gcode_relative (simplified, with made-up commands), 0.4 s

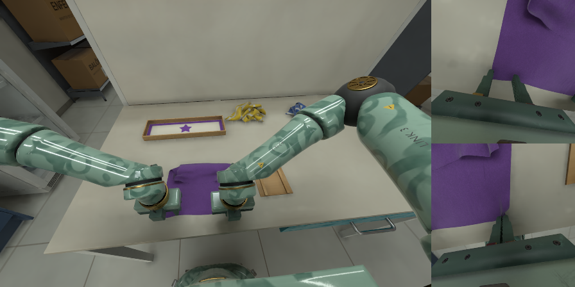R 307 -65 813, 0 0 -100, 0 -100 0, 2. L 325 129 814, 0 0 -100, 0 -100 0, 40. Base. Head -6 49. Camera 169 -7 1310, 66 -6 -75, -10 -100 0

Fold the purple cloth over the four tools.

T1 G91 G1 X0.0 Y0.0 Z0.0 A0.0 B0.0 C0.0 S2.0
T2 G91 G1 X0.3 Y0.9 Z-4.2 A0.0 B0.0 C0.3 S40.3
